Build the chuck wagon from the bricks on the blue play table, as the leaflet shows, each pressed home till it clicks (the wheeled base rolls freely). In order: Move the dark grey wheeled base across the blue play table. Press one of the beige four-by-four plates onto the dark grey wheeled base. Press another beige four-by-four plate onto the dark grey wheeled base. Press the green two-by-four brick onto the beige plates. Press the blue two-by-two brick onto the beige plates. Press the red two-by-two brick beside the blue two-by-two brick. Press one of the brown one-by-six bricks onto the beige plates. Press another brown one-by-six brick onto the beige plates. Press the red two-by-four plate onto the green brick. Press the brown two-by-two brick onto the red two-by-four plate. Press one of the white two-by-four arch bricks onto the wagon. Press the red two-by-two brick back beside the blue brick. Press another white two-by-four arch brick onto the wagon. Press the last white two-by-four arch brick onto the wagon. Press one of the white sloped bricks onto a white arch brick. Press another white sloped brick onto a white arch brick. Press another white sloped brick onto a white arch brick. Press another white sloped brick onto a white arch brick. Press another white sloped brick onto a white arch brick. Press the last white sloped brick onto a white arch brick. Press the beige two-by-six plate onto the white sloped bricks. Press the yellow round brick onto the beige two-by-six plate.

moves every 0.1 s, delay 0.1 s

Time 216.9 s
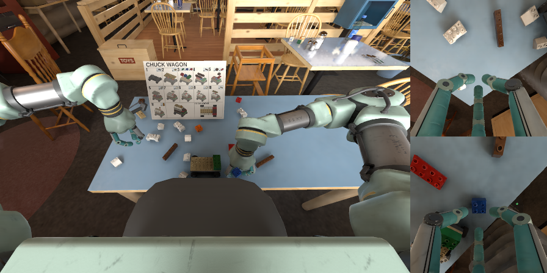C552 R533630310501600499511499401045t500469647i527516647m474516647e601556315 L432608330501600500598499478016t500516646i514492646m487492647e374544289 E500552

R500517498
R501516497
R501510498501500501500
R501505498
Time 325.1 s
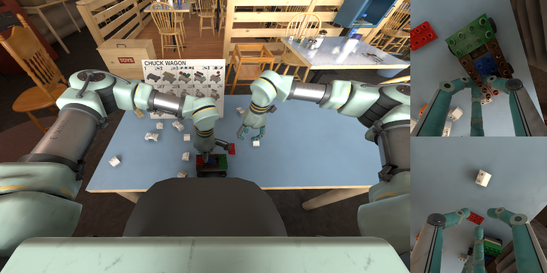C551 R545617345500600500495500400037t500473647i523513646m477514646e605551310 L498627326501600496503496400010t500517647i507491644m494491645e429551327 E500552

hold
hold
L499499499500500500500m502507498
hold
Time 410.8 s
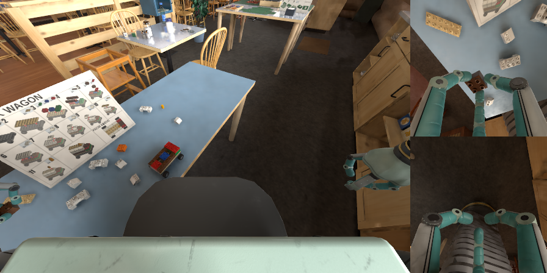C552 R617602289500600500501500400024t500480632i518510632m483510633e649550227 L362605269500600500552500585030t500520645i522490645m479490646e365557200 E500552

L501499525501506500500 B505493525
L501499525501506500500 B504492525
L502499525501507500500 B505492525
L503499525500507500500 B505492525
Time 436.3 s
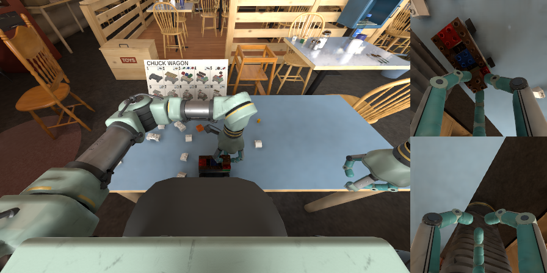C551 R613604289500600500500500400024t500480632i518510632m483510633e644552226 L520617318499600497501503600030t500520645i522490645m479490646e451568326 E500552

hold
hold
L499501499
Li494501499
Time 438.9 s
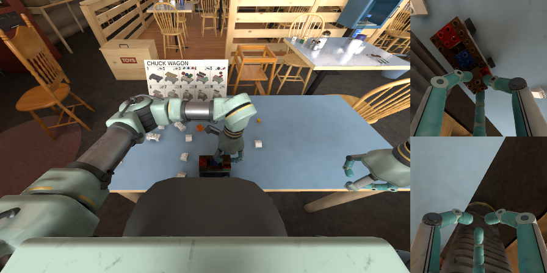C551 R613604289500600500500500400024t500480632i518510632m483510633e644552226 L521618319500600497501503600025t500517643i521491644m480492645e451568326 E500552

hold
hold
hold
L498508499
hold
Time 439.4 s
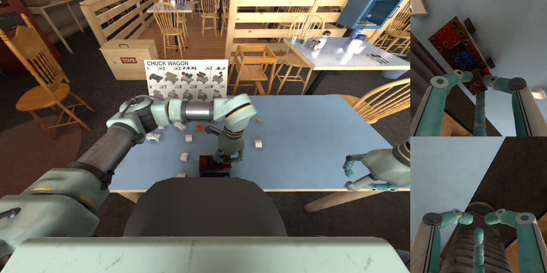C551 R613604289500600500500500400024t500480632i518510632m483510633e644552226 L521619319500600497501503600024t500516643i521492644m480493644e451569326 E500552

hold
L498508499t500487493i474511486m526511485
L498509499t500486493i472512485m528512484
L498510498t500486492i472512484m528511483
L498511498
L498512498t500486493m528511484
L498512498
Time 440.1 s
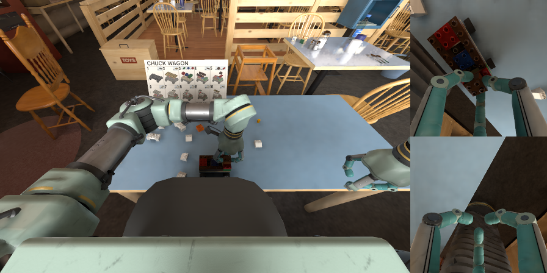C551 R613604289500600500500500400024t500480632i518510632m483510633e644552226 L521619319500600497501503600023t500515642i521493643m480494643e451569326 E500552

hold
hold
hold
hold
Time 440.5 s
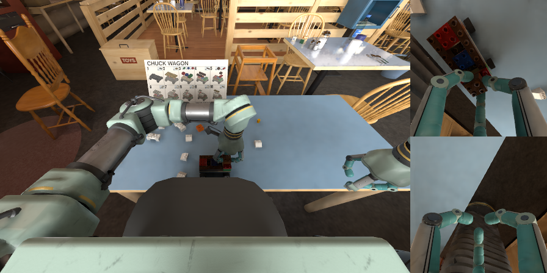C551 R613604289500600500500500400024t500480632i518510632m483510633e644552226 L521620319500600497501503600023t500515642i521493643m480494643e451569326 E500552

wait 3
L498509498t500490495i476508489m524508488
L498506498t500493497i480506492m520506491
L498504498t500495499i482505494m518505493
L499502498t500496499i484504494m516504494
L499500498t500497499i485503495m515503495
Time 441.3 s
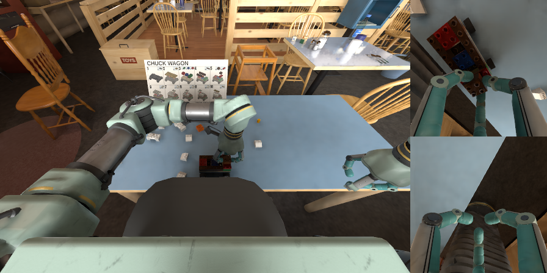C551 R613604289500600500500500400024t500480632i518510632m483510633e644552226 L521620319500600497501503600023t500516642i521493644m480494644e451569326 E500552

L499498498t500497499i486503495m514503495
Li487503496m514502495
Lt500497499i487502496
Lm513502496
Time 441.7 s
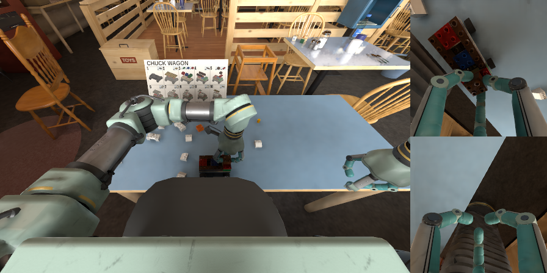C551 R613604289500600500500500400024t500480632i518510632m483510633e644552226 L521619319499600497501503600025t500517643i522493644m479494644e451569326 E500552

Lt500498499i487502496
hold
Li488502496m512502496
L499499499
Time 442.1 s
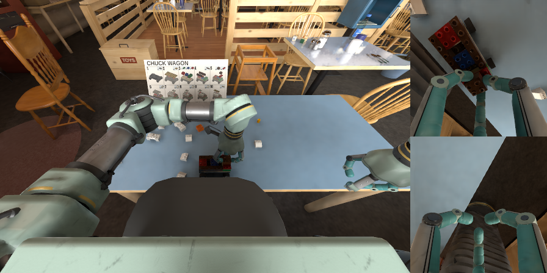C551 R613604289500600500500500400024t500480632i518510632m483510633e644552226 L521619318499600497501503600025t500517643i522493645m479494645e451569326 E500552

L499498499
L499496499
hold
hold
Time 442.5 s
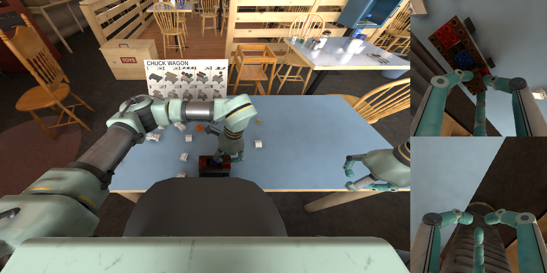C551 R613604289500600500500500400024t500480632i518510632m483510633e644552226 L521619318499600497501503600025t500517643i522493645m479494645e451568326 E500552

L500498499
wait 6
L499499499
hold
L499500499
hold
L499500499
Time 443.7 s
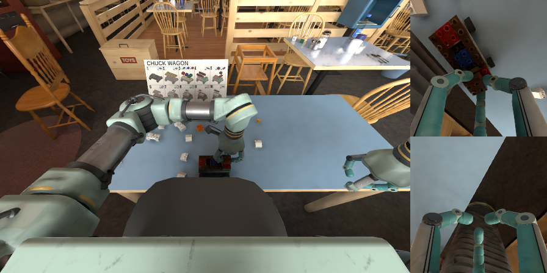C551 R613604289500600500500500400024t500480632i518510632m483510633e644552226 L521619318499600497501503600025t500517643i522492645m479494645e452568326 E500552

L499500499i489503496
L499500499
L499500499
L499500499
L499500499
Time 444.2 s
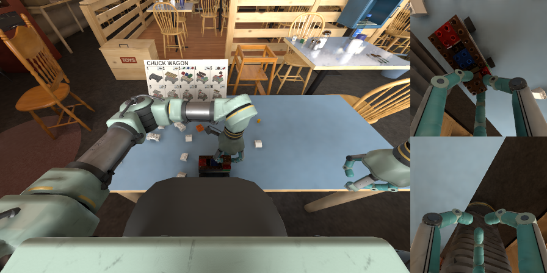C551 R613604289500600500500500400024t500480632i518510632m483510633e644552226 L521619318499600497501503600025t500517643i522493645m479494645e452568326 E500552

hold
L499500499
Lm512503495
hold
L499501499
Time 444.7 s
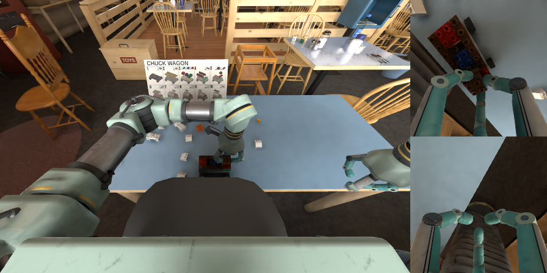C551 R613604289500600500500500400024t500480632i518510632m483510633e644552226 L521619318499600497501503600025t500517643i522493645m479494645e451569326 E500552

hold
hold
L499499499i488502496
hold
hold
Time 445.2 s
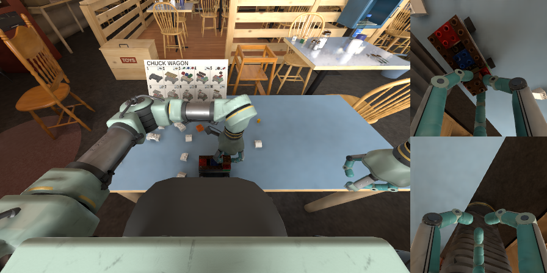C551 R613604289500600500500500400024t500480632i518510632m483510633e644552226 L521619318499600497501503600025t500517643i522493645m480494644e452569326 E500552

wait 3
Li489503496m511503496
Lt500499500i495501499m505501499
Lt500501500i500500501m500499500
Lt500502500i501499500m499499500
Lt500503500i502498500m498498500
Lt500504500i503498499m497498500
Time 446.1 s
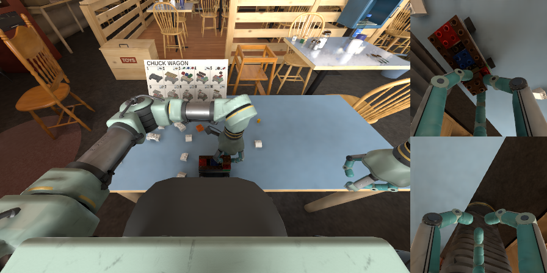C551 R613604289500600500500500400024t500480632i518510632m483510633e644552226 L521619318499600497501503600028t500518643i523493645m478493645e451569326 E500552

Lt500511502i507493501m493493501
Lt500514503i506493501m493492501
Lt500515503i504494501m495493501
Lt500506502i501496501
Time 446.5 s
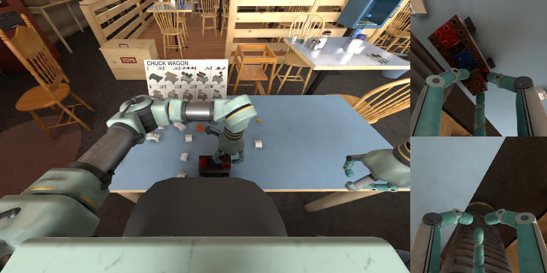C551 R613604289500600500500500400024t500480632i518510632m483510633e644552226 L521619318499600497501503600044t500529645i529487646m472487646e451569326 E500552

Lm499498501
Lt500499500
Li500499500m500499500
Lm500499500
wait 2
L499494499
L499489499
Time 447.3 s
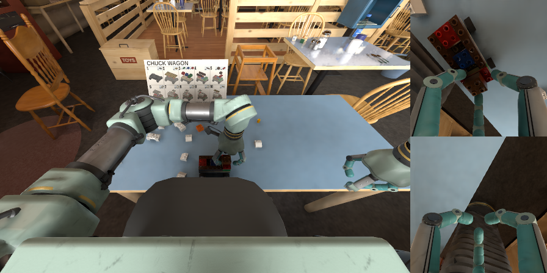C551 R613604289500600500500500400024t500480632i518510632m483510633e644552226 L521619318499600497501503600053t500535647i530483646m470483647e451569326 E500552

L500485499
L500483498
L500483499
L499484499
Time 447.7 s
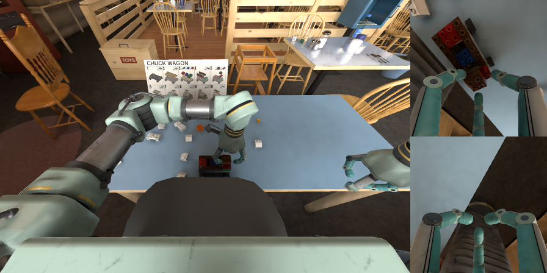C551 R613604289500600500500500400024t500480632i518510632m483510633e644552226 L521616318499600497501503600053t500535647i530483646m470483647e452566326 E500552

L499488500
hold
hold
hold
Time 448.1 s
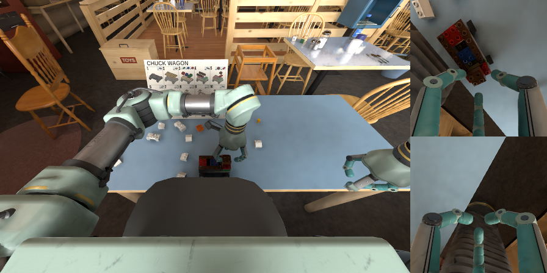C551 R613604289500600500500500400024t500480632i518510632m483510633e644552226 L521612318499600497501503600053t500535647i530483646m470483647e452563326 E500552

hold
L499499497501500500500t500496500i497502500m503502500
L499499496t500488500i490506500m510506500
L499499495502499499500t500488500i490506500m510506500
L499499496502499499500t500488500i490506500m511506500
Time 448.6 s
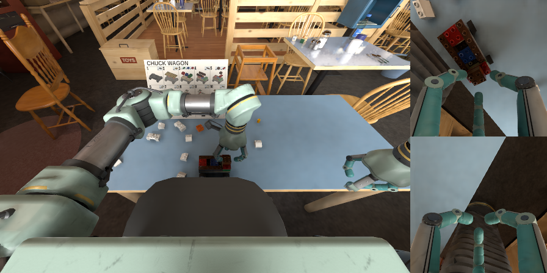C551 R613604289500600500500500400024t500480632i518510632m483510633e644552226 L521612318499600497501503600045t500530647i527484647m473485647e452563326 E500552

L498499496502499499500t500488500i489506500m511506500
L498499496t500494500i494503500m506503500
L499499496502500500500t500493497i490506496m509505496
L499499497t500497500i497502500m503502500
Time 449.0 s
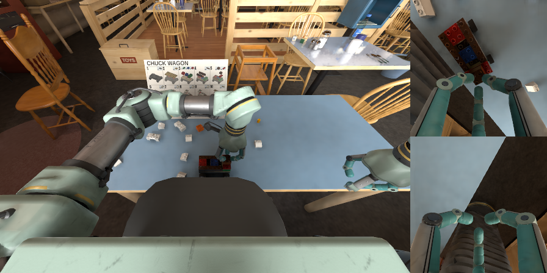C551 R613604289500600500500500400024t500480632i518510632m483510633e644552226 L521612317500600499500501600017t500515647i515491647m486492647e452564326 E500552

L499499498501500500500t500495498i494504497m507504497
Lt500488494i486508491m515509491
Lt500499499i498501499m502501499
Lt500496498i494504497m506503497
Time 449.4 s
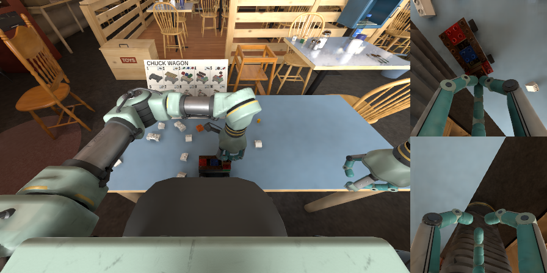C551 R613604289500600500500500400024t500480632i518510632m483510633e644552226 L521612317500600501500499600000t500508644i507496643m494496643e452564326 E500552

Lt500503502i502498502m498499502
L499501499t500497499i495502498m505503498
L499504499t500492496i489506493m511506493
L499507499t500501501i501499501m499499501
L499508499t500504503i504497503m496497503
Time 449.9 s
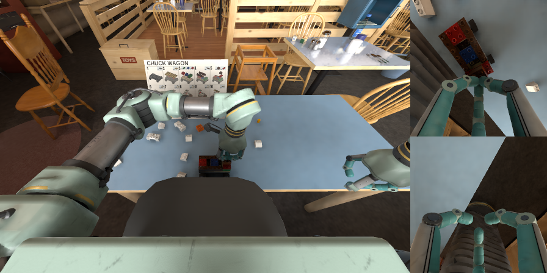C551 R613604289500600500500500400024t500480632i518510632m483510633e644552226 L521613317500600500500500600000t500508644i506497644m494497644e452564326 E500552

L500508499t500504502
L499510499t500504502i503498502m496498502
L499510499m496498502
L499509500t500505502i504498502m495497502
